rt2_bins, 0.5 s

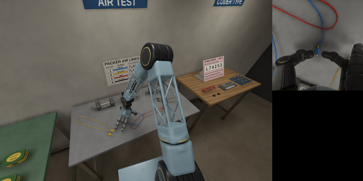R 622 128 33, 4 11 -99, -78 62 4, 22, tips 0 -24 158, 30 118 163, 0 22 160, -30 124 157. Base. Camera 22 182 916, 73 -19 -65, -26 -97 0

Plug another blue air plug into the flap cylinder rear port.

0 127 128 124 127 127 129 218 128 128 128 128 130 127 128 128 128 128 128 128 128 128 128
